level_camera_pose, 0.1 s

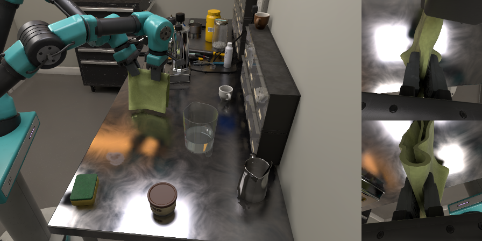R -95 513 966, -10 99 3, -32 -1 -95, 10. L -182 509 998, 42 90 -14, -32 0 -95, 11. Camera 678, 0 60 80, 100 0 0
R476628491490599503468499405010 L455627500542590486468500405011

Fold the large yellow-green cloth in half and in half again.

R475630489491599505468502405006 L454629497542590487468501405005
